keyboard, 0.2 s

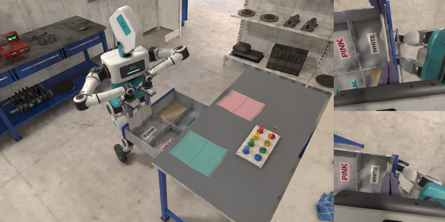R -290 1152 1218, -8 99 7, -76 -11 64, 2. L -178 1149 1354, -8 99 7, -76 -11 63, 2. Base. Camera 2052, -2 67 74, 100 2 0

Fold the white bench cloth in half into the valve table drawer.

R> a2 f19 w2 i1 j1 x1 L> a2 f21 w2 j1 x2
